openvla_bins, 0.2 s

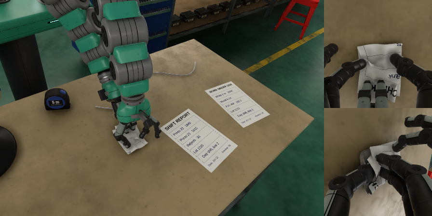R -105 57 757, 33 93 16, 52 -4 -85, 0, tips 0 -5 146, 12 6 148, -12 5 148. L -76 93 721, -2 79 62, -84 32 -43, 55, tips 0 26 145, 12 -66 147, -12 -25 146. Camera 602, 14 -70 -70

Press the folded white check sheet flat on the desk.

128 128 128 128 128 128 0 128 128 128 128 128 128 128 128 128 129 129 127 125 131 130 110 128 128 128 128 128 128 128 128 128
